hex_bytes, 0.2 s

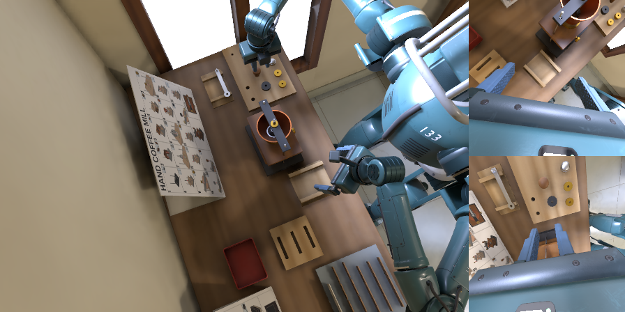R -11 1037 624, -1 100 3, 95 0 31, 30. L 168 1003 279, -41 87 28, 55 0 84, 110. Base. Camera 1241, -8 95 31, 100 9 0

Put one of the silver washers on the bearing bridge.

9918398FC80280A7FBB3E800800800800800800000800800800
